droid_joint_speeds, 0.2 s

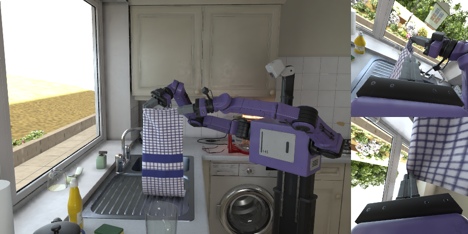R joints 106 55 111 80 -93 -75 23, 695 -366 468, 92 1 -38, -15 92 -36, 2. L joints 123 1 82 69 -98 -26 -104, 595 -235 457, 62 -76 -17, -68 -64 35, 3. Torso joints 778. Camera 1502 753 634, -66 -74 -15, -75 66 0

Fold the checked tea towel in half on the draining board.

[0.10, 0.39, 0.19, 0.26, 0.08, 0.12, 0.31, 0.98, 0.08, -0.20, 0.29, -0.19, 0.16, 0.05, 0.32, 0.99, -0.001]
